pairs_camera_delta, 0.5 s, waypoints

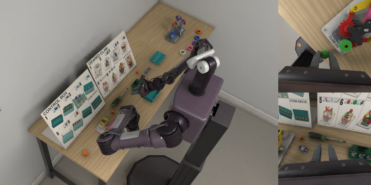R -41 -4 1964, -77 24 59, 23 -75 62, 19. L -59 277 1831, -13 60 79, -25 -79 55, 25. Base. Camera 1674, 13 -60 -79

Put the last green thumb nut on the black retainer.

R: position x=+0 y=+0 z=+0 | L: position x=-3 y=-44 z=-35 rotation rx=+6.3 ry=-30.3 rz=-40.3 grip=-24 | base forward=+0 left=+0 turn_left=+0.0
